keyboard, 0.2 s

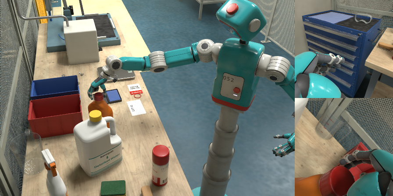R -213 768 1044, 1 98 -22, -95 -7 -31, 46, tips 10 3 82, 15 59 83, 4 59 83, -6 27 43, -14 26 39. L 473 783 775, -77 57 29, 36 0 93, 63, tips 10 8 81, 14 -70 82, 3 -70 83, -8 -70 80, -19 -69 68. Camera 988, 0 60 80, 100 0 0

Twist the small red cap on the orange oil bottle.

R> x6 thumb 0 5 0 index 0 -5 0 middle 0 -5 0
